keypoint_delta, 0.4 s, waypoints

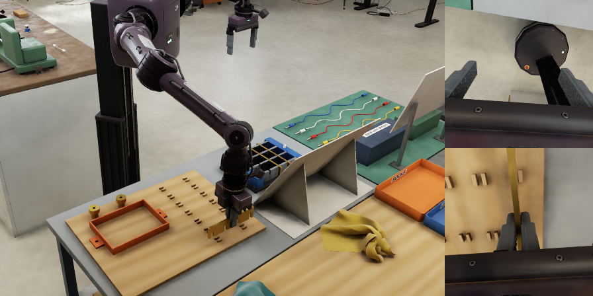R 68 903 1067, 0 100 0, 63 0 -78, 6. L 97 584 1669, 0 100 1, -71 1 -70, 110. Base. Camera 962, 2 52 85, 100 -5 0

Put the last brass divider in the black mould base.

R499470501505500496497500505 L500500501 B500500500
